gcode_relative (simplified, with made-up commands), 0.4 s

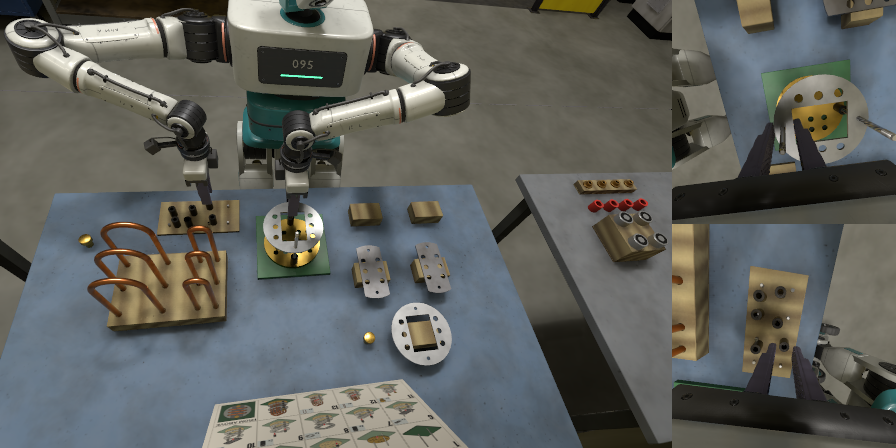R 305 -245 70, 0 0 -100, -100 -4 0, 27. L 369 -23 112, 0 -1 -100, 100 3 0, 32. Base. Camera 898 -77 872, -52 18 -84, 11 98 15

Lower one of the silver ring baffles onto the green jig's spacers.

T2 G91 G1 X0.0 Y0.1 Z-42.1 A0.0 B0.0 C0.0 S20.2
